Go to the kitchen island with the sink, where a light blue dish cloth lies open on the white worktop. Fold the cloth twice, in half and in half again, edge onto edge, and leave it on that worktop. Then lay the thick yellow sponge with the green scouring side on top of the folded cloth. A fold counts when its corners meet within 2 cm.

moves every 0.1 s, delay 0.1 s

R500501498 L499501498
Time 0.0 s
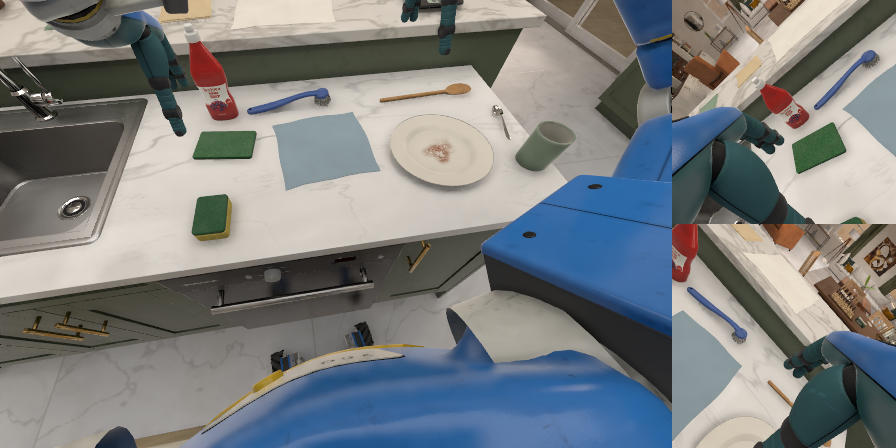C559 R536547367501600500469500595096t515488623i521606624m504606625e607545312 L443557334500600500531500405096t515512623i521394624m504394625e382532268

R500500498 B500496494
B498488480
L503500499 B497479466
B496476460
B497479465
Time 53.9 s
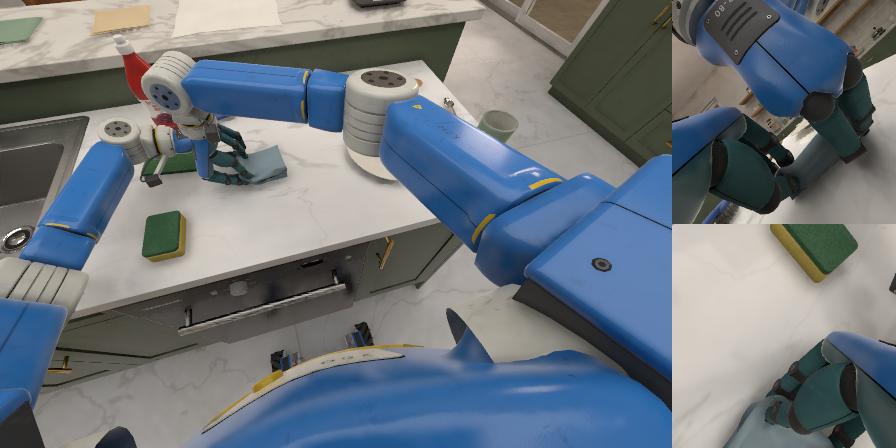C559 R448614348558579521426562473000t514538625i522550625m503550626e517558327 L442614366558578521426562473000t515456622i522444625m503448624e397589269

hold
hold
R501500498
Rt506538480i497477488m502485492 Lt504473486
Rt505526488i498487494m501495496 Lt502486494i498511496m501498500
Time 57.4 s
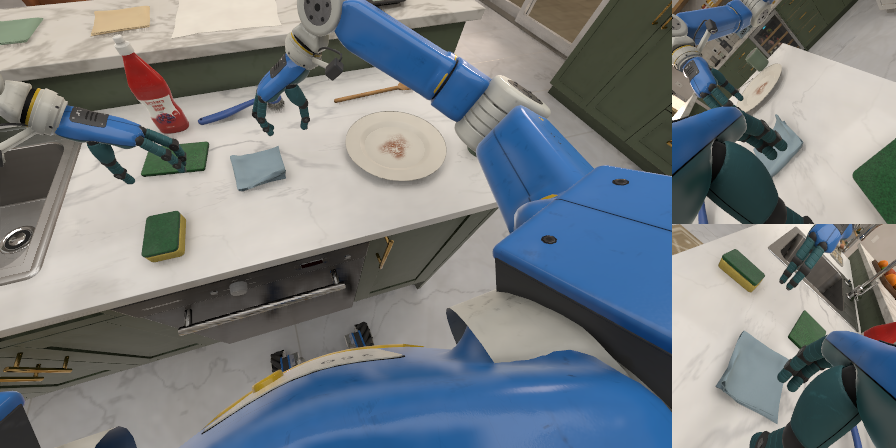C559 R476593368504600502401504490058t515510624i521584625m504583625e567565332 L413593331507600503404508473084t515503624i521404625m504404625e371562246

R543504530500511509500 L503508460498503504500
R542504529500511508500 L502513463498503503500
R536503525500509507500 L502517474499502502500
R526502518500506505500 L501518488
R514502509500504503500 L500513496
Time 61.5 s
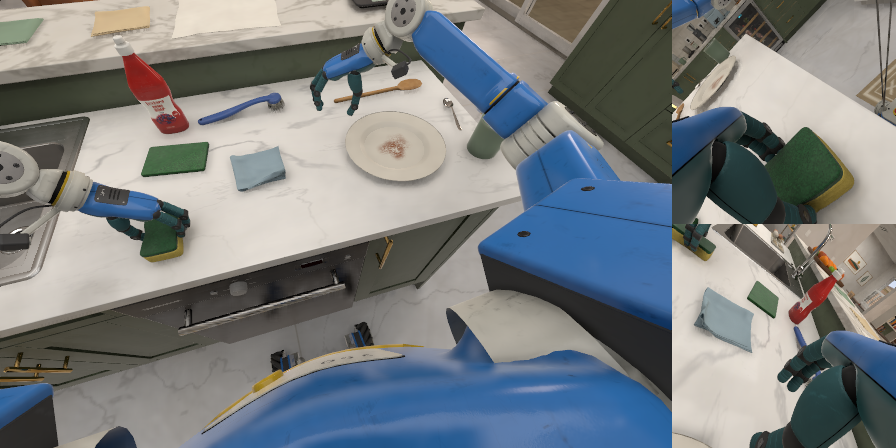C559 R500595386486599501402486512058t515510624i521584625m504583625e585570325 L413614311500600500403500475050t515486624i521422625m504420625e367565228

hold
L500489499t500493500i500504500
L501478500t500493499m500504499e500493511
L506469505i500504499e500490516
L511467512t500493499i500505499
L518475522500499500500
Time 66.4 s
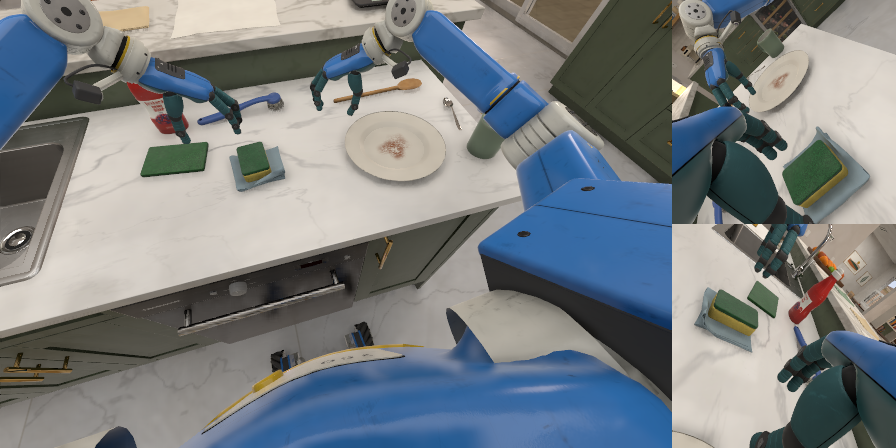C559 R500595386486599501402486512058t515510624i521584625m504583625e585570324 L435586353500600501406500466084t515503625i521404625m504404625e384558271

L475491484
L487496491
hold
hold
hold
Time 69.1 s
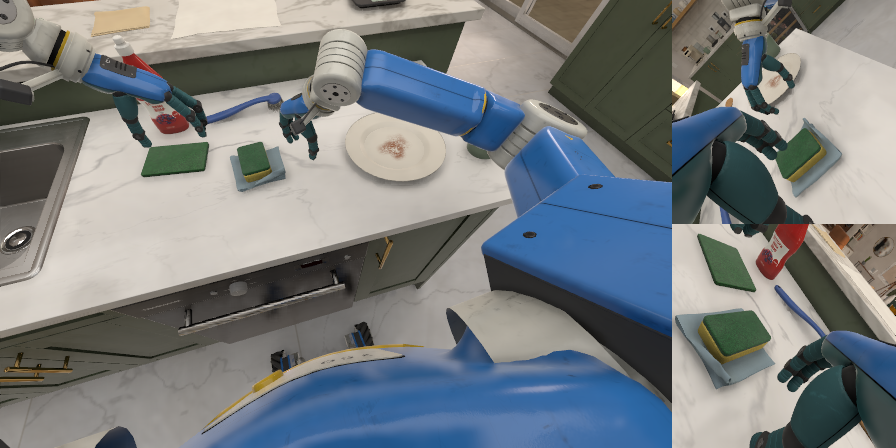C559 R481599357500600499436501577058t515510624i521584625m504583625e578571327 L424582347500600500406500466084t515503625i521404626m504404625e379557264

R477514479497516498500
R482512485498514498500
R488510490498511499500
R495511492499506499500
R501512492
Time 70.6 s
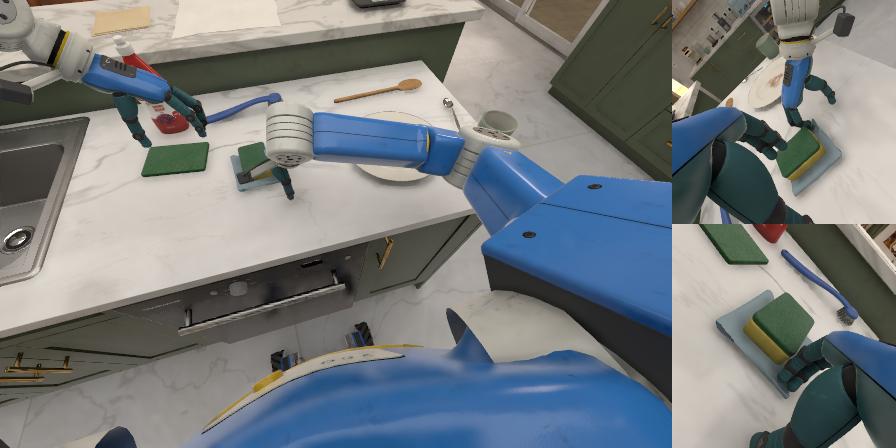C559 R471615345503600494460507591057t515510624i521583625m504583625e563581327 L424582347500600500406500466084t515503625i521404626m504404625e379557264

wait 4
Ri501500500
hold
R502501499
hold
Ri499500500
Rm499500500
hold
R500501499500500501500
R501498499
R501494499i500500501
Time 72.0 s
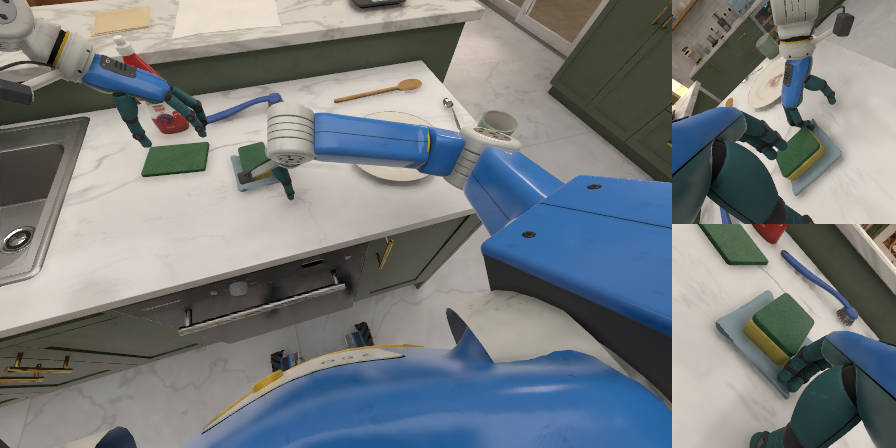C559 R471615345502600494460507591057t515510624i521583625m503583625e564581327 L424582347500600500406500466084t515503625i521404625m504404625e379557264

R501487498m501500500
R502480498e496488506
R507475501i501500499
R513473504
R518477509500497500500
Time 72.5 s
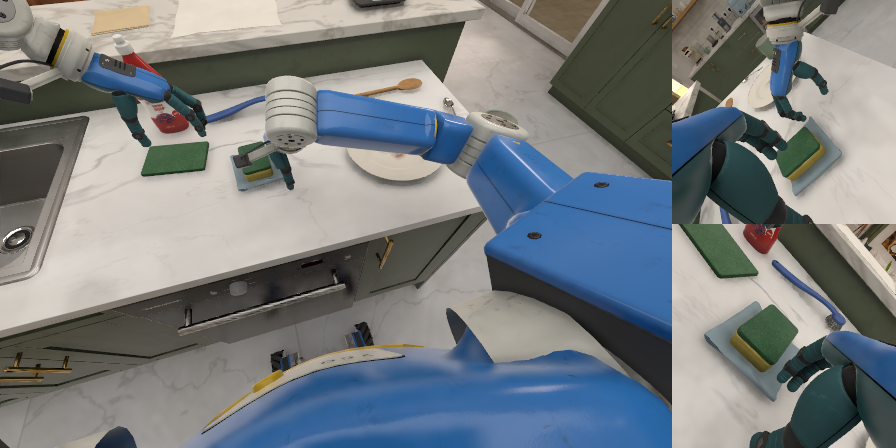C559 R473605345502600494460507591057t515510624i521583625m504583625e564576329 L424582347500600500406500466084t515503625i521404626m504404625e379557264

R519484514501493501500
R517490513502488502500
R514494510502485502500
R514496511502484502500
R516496514503484503500
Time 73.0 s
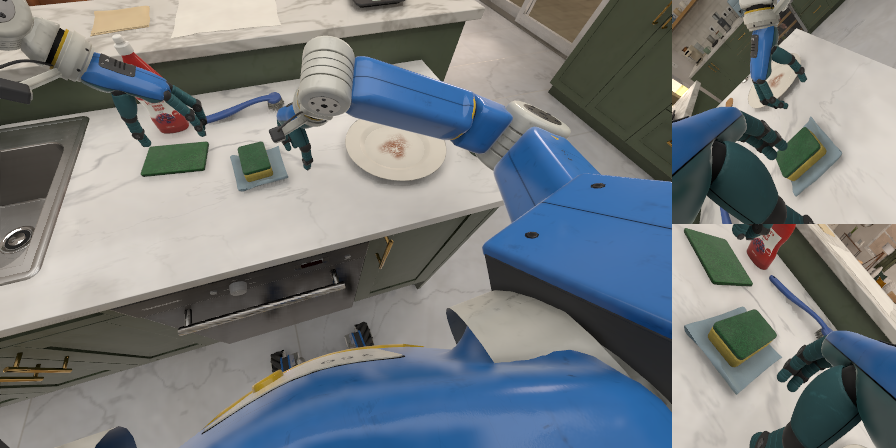C559 R481598352501600497443503582058t515510624i522583625m504583625e575571328 L424582347500600500406500466084t515503625i521404626m504404625e379557264

R519496517503484503500
R520496518502484503500
R520495518502484503500
R520495518503484503500
R520495518503484502500
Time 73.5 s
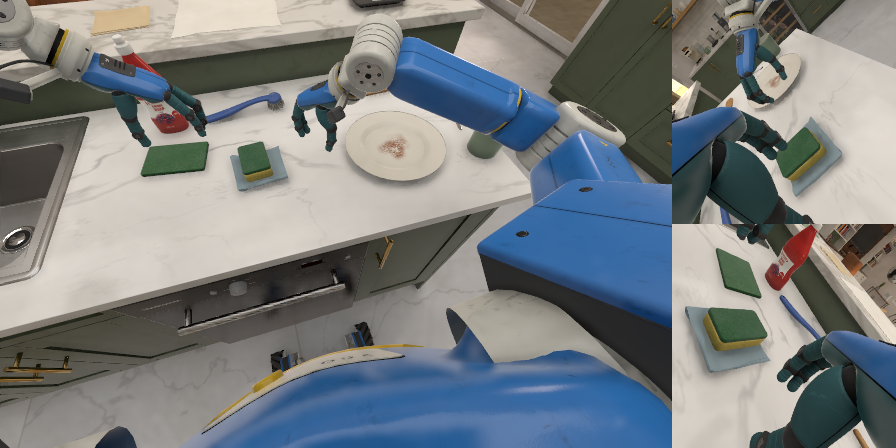C559 R491595361496600501421496561058t515510624i522583625m504583625e589569322 L424582347500600500406500466084t515503625i521404626m504404625e379557264

R519496517502485502500
R516496514502487502500
R511498509502491502500
R506499504501495501500
R502500500
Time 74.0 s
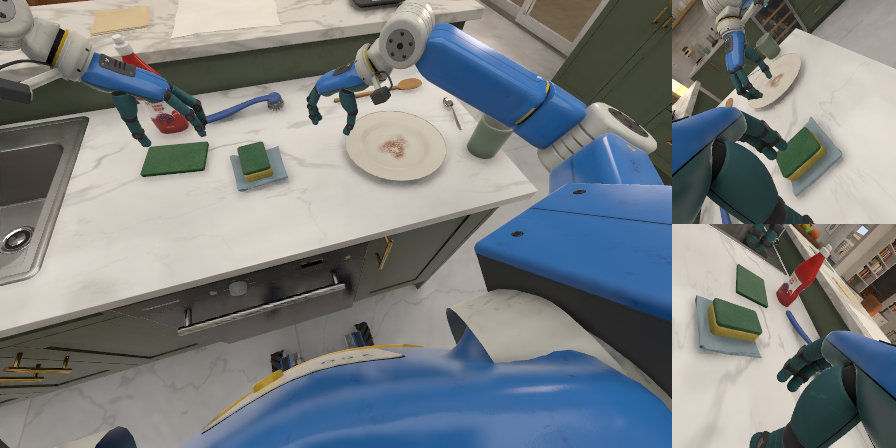C559 R498593369492600503409491542058t515510624i522583625m504583625e596567319 L424582347500600500406500466084t515503625i521404626m504404625e378557264

hold
hold
hold
hold
R500500498
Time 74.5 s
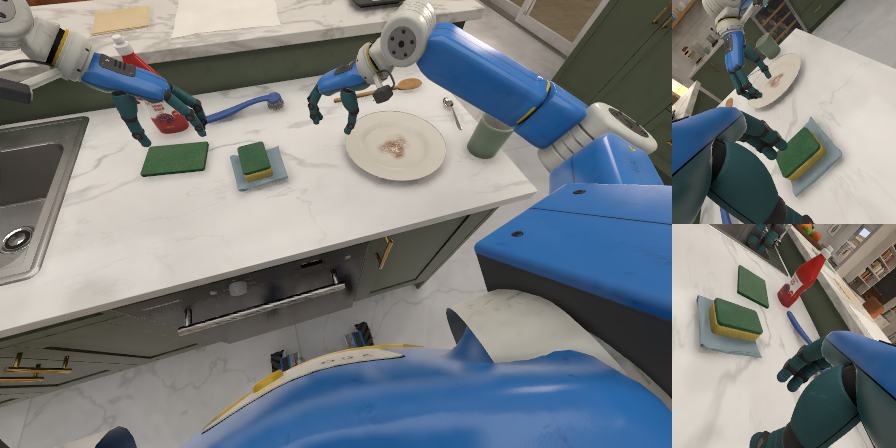C559 R499593370492600503409491541058t515510624i522583625m504583625e596567319 L424582347500600500406500466084t515503625i521404626m504404625e379557264

hold
hold
hold
hold
hold
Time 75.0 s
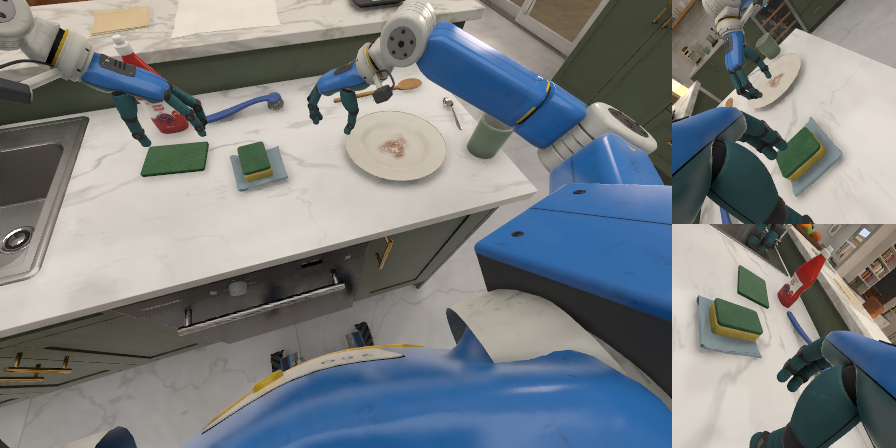C559 R499593370492600503409491541058t515510624i522583625m504583625e596567319 L424582347500600500406500466084t515503625i521404625m504404625e379557264

done
